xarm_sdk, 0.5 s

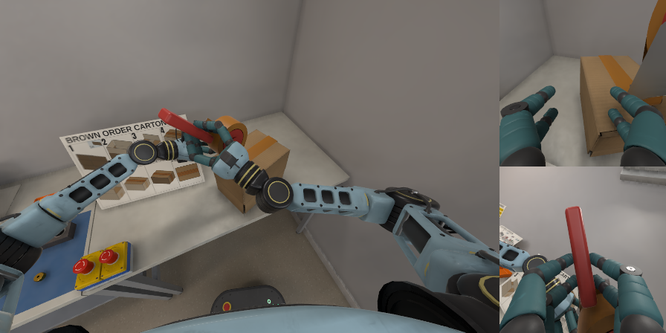R 439 79 1244, 63 71 32, 55 -70 46, 15, tips 18 -17 130, 19 14 130, -19 19 131, -19 -12 130. L 580 77 1074, 47 -79 -39, -85 -52 3, 76, tips 18 46 131, 19 -46 131, -19 -46 131, -19 47 131. Base. Head -6 50. Camera 126 -8 1486, 64 -7 -77, -10 -99 0
right.set_servo_cartesian([439.3, 79.1, 1244.2, 55.5, -55.7, 167.8])
right.set_gripper_position(114)
right.move_thumb(18.1, -17.0, 130.1)
right.move_index(18.6, 14.2, 129.8)
right.move_middle(-18.6, 19.3, 130.8)
right.move_ring(-18.6, -11.9, 129.8)
left.set_servo_cartesian([580.4, 77.2, 1073.8, 176.3, -66.8, -55.2])
left.set_gripper_position(578)
left.move_thumb(18.5, 45.9, 131.0)
left.move_index(18.6, -46.2, 131.2)
left.move_middle(-18.6, -46.0, 131.4)
left.move_ring(-18.6, 47.2, 131.1)
base.move(0.0, 0.0, 0.0)
head.move(-6.0, 50.0)

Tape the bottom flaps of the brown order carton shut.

right.set_servo_cartesian([390.5, 144.3, 1231.3, 67.8, -46.2, 158.5])
right.set_gripper_position(0)
right.move_thumb(19.0, 13.2, 114.0)
right.move_index(17.6, -26.9, 98.7)
right.move_middle(-19.6, -29.5, 89.5)
right.move_ring(-19.6, 22.9, 106.4)
left.set_servo_cartesian([581.1, 77.0, 1065.8, 180.0, -66.2, -58.7])
left.set_gripper_position(576)
left.move_index(18.6, -46.0, 131.1)
left.move_middle(-18.6, -46.4, 131.4)
left.move_ring(-18.6, 43.7, 132.0)
